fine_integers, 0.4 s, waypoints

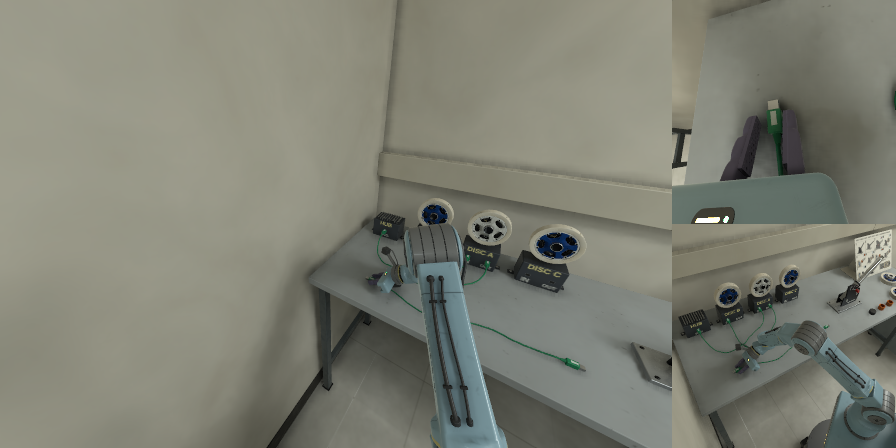R 686 44 18, 45 71 -55, 85 -53 0, 27. Base. Camera 31 186 624, 87 1 -50, 1 -100 0
68556,4374,1760,-21170,-11709,-11497,2689,0,0,0

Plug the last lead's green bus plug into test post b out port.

68593,4305,1561,-21112,-11772,-11469,2689,13,-11,-1
